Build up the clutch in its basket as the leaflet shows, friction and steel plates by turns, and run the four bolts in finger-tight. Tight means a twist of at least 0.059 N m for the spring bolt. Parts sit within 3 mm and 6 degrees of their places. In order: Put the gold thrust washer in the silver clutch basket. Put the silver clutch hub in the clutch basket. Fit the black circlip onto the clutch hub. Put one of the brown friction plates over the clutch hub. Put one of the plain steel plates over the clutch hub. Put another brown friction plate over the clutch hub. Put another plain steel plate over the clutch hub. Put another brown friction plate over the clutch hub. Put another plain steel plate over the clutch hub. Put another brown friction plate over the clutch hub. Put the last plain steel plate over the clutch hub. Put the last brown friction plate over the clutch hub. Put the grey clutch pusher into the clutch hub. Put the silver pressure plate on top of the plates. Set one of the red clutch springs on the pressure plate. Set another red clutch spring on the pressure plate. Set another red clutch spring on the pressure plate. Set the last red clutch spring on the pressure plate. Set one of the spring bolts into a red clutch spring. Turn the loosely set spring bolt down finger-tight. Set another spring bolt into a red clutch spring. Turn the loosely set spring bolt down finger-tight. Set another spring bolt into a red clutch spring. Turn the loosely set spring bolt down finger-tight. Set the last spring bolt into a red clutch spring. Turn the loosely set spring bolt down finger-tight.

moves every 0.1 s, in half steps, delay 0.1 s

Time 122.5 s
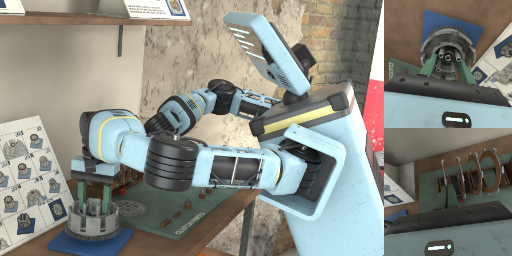C514 R445625616437571531545500590002e526571658 L444629544500600500403500523052e490575482

R507468497 L502466502e501482504
R511462493 L503462507502504500500
R518454490 L506462517508508499500
R528450486498500500500 L508466527514514500500
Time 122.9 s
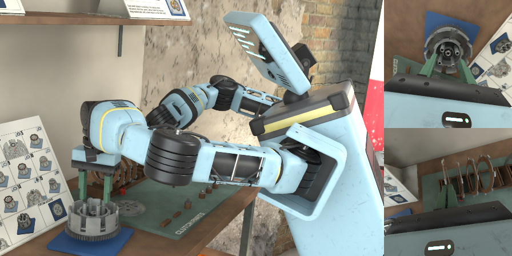C514 R446619615437571531545500589002e527567658 L444622545500600501403500524052e490572482

R537448483496500501500 L509470538518520499500
R546450478492498503500 L512472544522524499500
R554452473487498504500 L513474548524524499500
R556456474483500504500 L516474547524524499500
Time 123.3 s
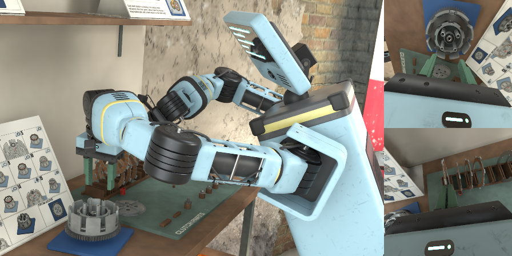C514 R453609612436571529544503590002e530560661 L446616551501599511406497535052e490571482

R548466474479498505500 L515474549522526499500
R535480481475498507500 L515474549522526499503
R522492485471498508500 L513474548524524499500
R516502488469498508500 L514474546525524497497e497500508
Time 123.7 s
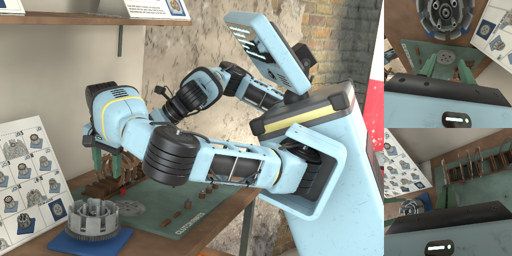C514 R465600606432571517542520588002e533557667 L450610563506595530416489553054e489572484

R514506490469496508500e510522542 L516474547525524497500
R513504492469496508500 L518472547522524499500
R513502492466496509500 L518470547524524499500
R513506492466498509500 L518478547522524499500
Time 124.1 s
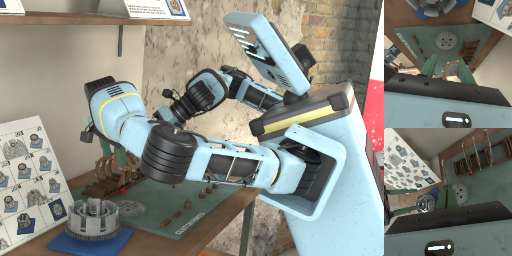C514 R468601604428569498539542582002e535561676 L453603573514589544426479564051e488572486

R511504492466498509500 L516482545520522499500
R511502492468496510500 L520492545518520499500
R513504492471496508500 L522502547516516500500
R511502493475498507500 L524508548514514500500
